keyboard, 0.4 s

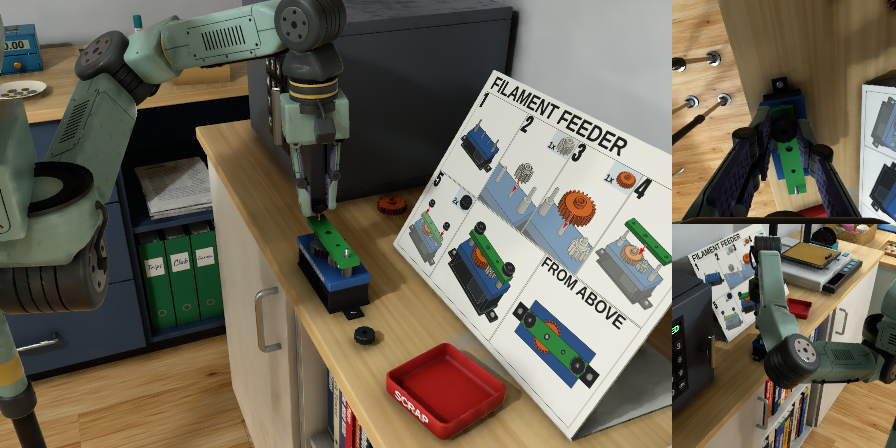R -27 430 824, 2 100 -2, 98 -2 20, 24. Base. Camera 1405, 0 50 87, 100 0 0

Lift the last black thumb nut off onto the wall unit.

> a9 r15 w21 q2 x24
